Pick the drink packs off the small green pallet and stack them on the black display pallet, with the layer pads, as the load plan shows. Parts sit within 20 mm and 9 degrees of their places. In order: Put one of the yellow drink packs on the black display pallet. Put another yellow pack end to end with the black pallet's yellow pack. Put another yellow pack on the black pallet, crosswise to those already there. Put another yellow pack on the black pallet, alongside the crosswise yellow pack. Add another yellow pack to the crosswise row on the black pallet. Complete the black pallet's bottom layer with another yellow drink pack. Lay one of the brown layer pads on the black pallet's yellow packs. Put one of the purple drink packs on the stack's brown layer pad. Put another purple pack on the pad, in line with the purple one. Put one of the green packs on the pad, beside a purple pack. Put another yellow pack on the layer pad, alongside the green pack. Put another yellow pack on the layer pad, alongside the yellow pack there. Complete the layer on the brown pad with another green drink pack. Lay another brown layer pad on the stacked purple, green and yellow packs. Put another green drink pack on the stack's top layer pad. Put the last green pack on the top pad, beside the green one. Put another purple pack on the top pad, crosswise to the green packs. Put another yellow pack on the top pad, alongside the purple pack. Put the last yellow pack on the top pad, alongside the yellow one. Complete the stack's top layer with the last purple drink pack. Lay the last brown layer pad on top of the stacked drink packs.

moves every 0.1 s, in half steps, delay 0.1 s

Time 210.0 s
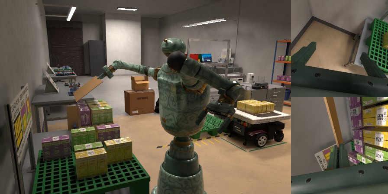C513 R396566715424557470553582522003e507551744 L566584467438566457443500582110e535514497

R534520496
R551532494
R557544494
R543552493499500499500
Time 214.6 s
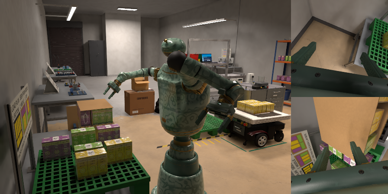C513 R415600694443572461555569548063e514551746 L566584467438566457443501582110e535514498

R479500421519470491510
R480502428520470492500
R480504431520472492508
R481506433520472495500
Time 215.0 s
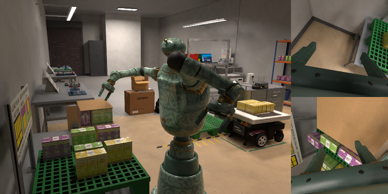C513 R410600678458582461547556568081e495550740 L566584467438566457443501582110e535514498

R481506436521470497506
R481506438521470499500
R483510440521470499504e438490451
R483516440521470499500e440488447
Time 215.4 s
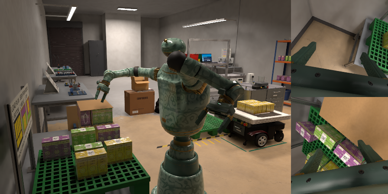C513 R406602664468589466531543585091e480550731 L566584467438566457443501582110e535514498

R480518440521470502500
R478524441521470505500
R475528441520472506500
R476532438520472506500
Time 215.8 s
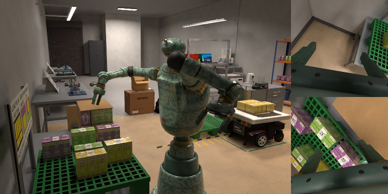C513 R401607651474593474510529595091e467548718 L566584467438566457443501582110e535514498

R473536435520470506500
R470542432519470509500
R467546429518470511500
R468552427515470511500
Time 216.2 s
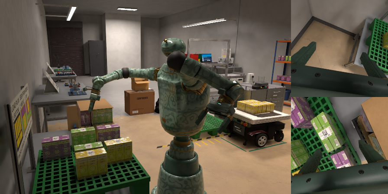C513 R395615637474595482487515598091e457550702 L566584467439566457443501582110e535514498

R463556425515472511500
R467552432512478510500
R473544441509482510500
R479532460505488509500
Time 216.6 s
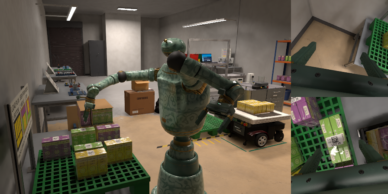C513 R388627621471595487468503595091e451555682 L566584467439566457443501582110e535514498

R487520474503492506500
R493510487
hold
hold
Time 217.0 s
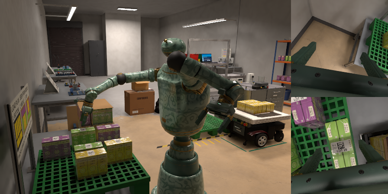C513 R385631616469594487463500593091e450559674 L566584467438566457443500582110e535514498

hold
hold
hold
R501516501
R501532501
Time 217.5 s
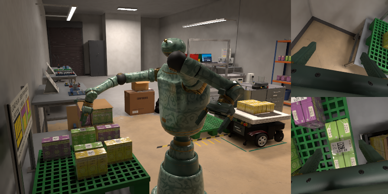C513 R385631616468594487463500593091e450559674 L566584467438566457443500582110e535514498

R501544501
R501548501
R501548501
R500544500
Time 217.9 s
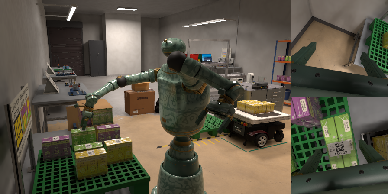C513 R385641617469594487463500593091e451564672 L566584467438566457443500582110e535514498

R500534500
R501524501
R503512500
hold
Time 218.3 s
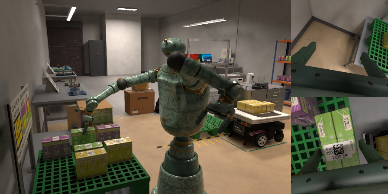C513 R385648617469594487463500593091e452569669 L566584467438566457443500582110e535514498

R500500500
R500500500500502500472
hold
R500498500500500500500
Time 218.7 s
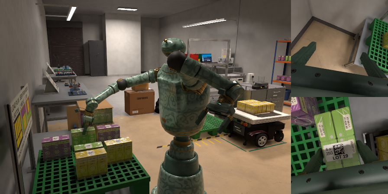C513 R385648617468594488463500593074e452569669 L566584467438566457443500582110e535514498

hold
R500494500
R500474500500500500500
R500448500500502500500
R500408500500508503500
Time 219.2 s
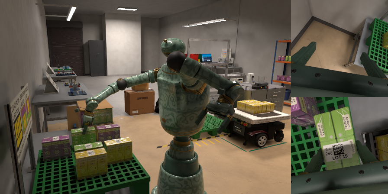C513 R386647617469594488464500593075e452569670 L565584467439566457443501582110e535514498

R500382500498514504500
R501364501499518501500
R500366500499522501500
R497370500498524504500
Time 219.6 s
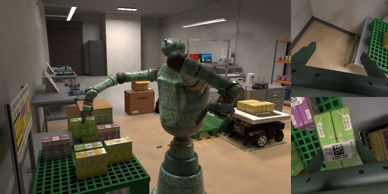C513 R386625617469595493474499597075e450557673 L566584467439566457443501582110e535514498

R498374504498526504500e501432504
R502376517497528503500e505432514
R507384537497530503500e507434526
R509394560498532504500e511440541
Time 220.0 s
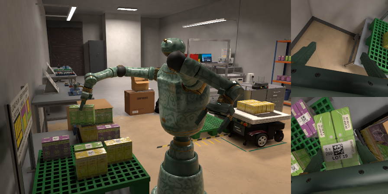C513 R386602620468595499494499600075e450543675 L566584467439566457443501582110e535514497

R508404577498534504500e518444554
R511424588497538503500
R510438594499538501500
R509456598500538503500
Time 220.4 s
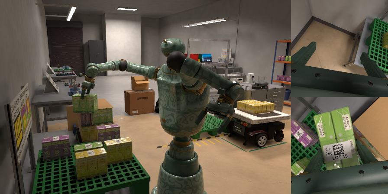C513 R388587637468594507521499598075e453533685 L566584467439566457443501582110e535514498

R509466601500538503500
R509476601499538501500
R509482601499538501500
R510486602500538503500
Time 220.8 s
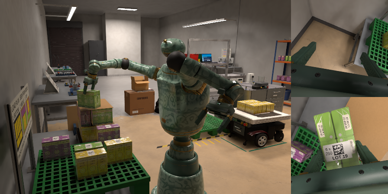C513 R389584658471594516547499588075e457530697 L566584467438566457443501582110e535514498

R510488605500538503500
R511488607500536503500
R513488611500536503500
R514486610499534501500
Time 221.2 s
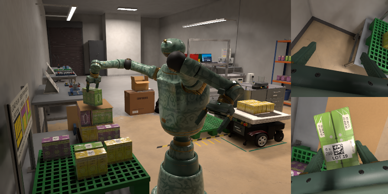C513 R391585681476594524569499572075e463532708 L566584467438566457443501582110e535514498

R514482610499532501500
R516480608500530503500
R518480608501528501500
R520480607501524501500
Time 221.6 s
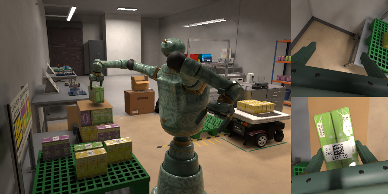C513 R394584705482594528584499554075e469534718 L566584467438566457443501582110e535514498

R518482605500522503500
R515486595500518503500
R511488580501516501500
R509488557501512501500
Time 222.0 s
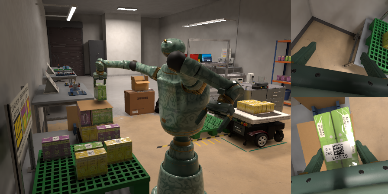C513 R397584727487594530591499541075e475537725 L566584467438566457443501582110e535514498

R507486534
R504486516501502501500
hold
R503486497
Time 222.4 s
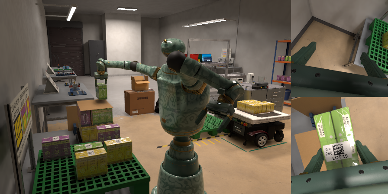C513 R398584734488594531593499537075e476538726 L566584467439566457443501582110e535514498

R504486496501500501500
hold
R503486497
hold
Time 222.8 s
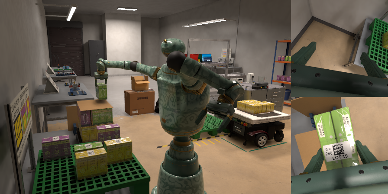C513 R398584734488594532593499537075e476538726 L566584467439566457443501582110e535514498

R503488497
R504500496501500501500e506498503
R504512496e503502503
R504516496501500501500e503504503
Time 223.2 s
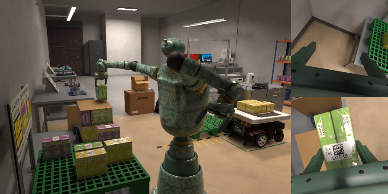C513 R398586734487594532593500537075e476538726 L566584467439566457443501582110e535514498

R504514496e503506503
R504508496e499506501
R504512499500500500510e500504500
R503506500500500500506
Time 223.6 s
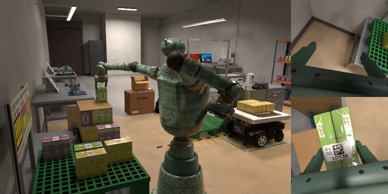C513 R398591733487594532593500537076e477540727 L566584467439566457443501582110e535514497

hold
hold
R501502501
hold
